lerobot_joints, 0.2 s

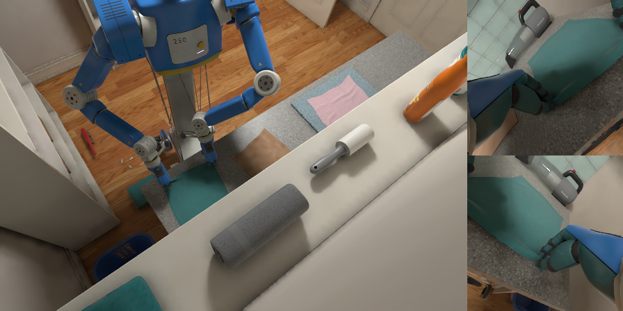R joints -5 47 -29 109 13 -48 42, 445 -277 17, 1 0 -100, 100 4 1, 1, tips 16 37 125, 21 54 126, 4 53 125. L joints 64 13 -108 92 -158 77 -58, 431 -63 17, 1 0 -100, -100 -4 -1, 2, tips 16 -38 126, 21 -56 126, 4 -53 126. Torso joints 858. Base. Camera 951 -282 1290, -36 24 -90, 44 89 6
{"right_j1.pos": -5.2, "right_j2.pos": 46.7, "right_j3.pos": -29.4, "right_j4.pos": 108.6, "right_j5.pos": 12.6, "right_j6.pos": -48.1, "right_j7.pos": 41.7, "right_grip.pos": 1, "right_thumb_x.pos": 15.5, "right_thumb_y.pos": 37.5, "right_thumb_z.pos": 125.2, "right_index_x.pos": 20.9, "right_index_y.pos": 54.1, "right_index_z.pos": 125.9, "right_middle_x.pos": 3.9, "right_middle_y.pos": 52.9, "right_middle_z.pos": 125.3, "left_j1.pos": 64.1, "left_j2.pos": 13.2, "left_j3.pos": -107.5, "left_j4.pos": 92.4, "left_j5.pos": -158.3, "left_j6.pos": 76.6, "left_j7.pos": -58.2, "left_grip.pos": 2, "left_thumb_x.pos": 15.5, "left_thumb_y.pos": -37.6, "left_thumb_z.pos": 125.8, "left_index_x.pos": 21.3, "left_index_y.pos": -56.0, "left_index_z.pos": 125.7, "left_middle_x.pos": 3.7, "left_middle_y.pos": -53.1, "left_middle_z.pos": 126.2, "t1.pos": 858.0, "forward.pos": 0.0, "left.pos": 0.0, "turn_left.pos": 0.0}

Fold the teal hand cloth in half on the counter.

{"right_j1.pos": -5.1, "right_j2.pos": 46.6, "right_j3.pos": -29.7, "right_j4.pos": 108.1, "right_j5.pos": 12.8, "right_j6.pos": -48.1, "right_j7.pos": 41.5, "right_grip.pos": 0, "right_thumb_x.pos": 18.5, "right_thumb_y.pos": 68.0, "right_thumb_z.pos": 111.3, "right_index_x.pos": 18.9, "right_index_y.pos": 34.0, "right_index_z.pos": 116.9, "right_middle_x.pos": 5.1, "right_middle_y.pos": 44.3, "right_middle_z.pos": 120.9, "left_j1.pos": 63.8, "left_j2.pos": 13.1, "left_j3.pos": -107.6, "left_j4.pos": 92.0, "left_j5.pos": -158.1, "left_j6.pos": 76.2, "left_j7.pos": -58.4, "left_grip.pos": 0, "left_thumb_x.pos": 17.5, "left_thumb_y.pos": -66.6, "left_thumb_z.pos": 113.8, "left_index_x.pos": 19.3, "left_index_y.pos": -37.0, "left_index_z.pos": 118.7, "left_middle_x.pos": 4.7, "left_middle_y.pos": -45.1, "left_middle_z.pos": 121.2, "t1.pos": 857.5, "forward.pos": 0.0, "left.pos": -0.2, "turn_left.pos": 0.0}
